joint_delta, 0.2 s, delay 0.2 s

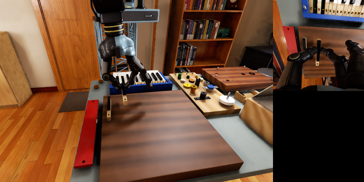R joints 29 47 8 103 -1 31 -98, 683 -231 85, 4 9 -99, 25 96 10, 5, tips 0 -15 175, 30 95 176, 0 14 177, -30 95 176. Torso joints 581. Camera 1136 -387 337, -78 37 -51, 42 91 1

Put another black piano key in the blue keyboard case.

R518437508661493407501495t500511495i500500500m500483493r500500500
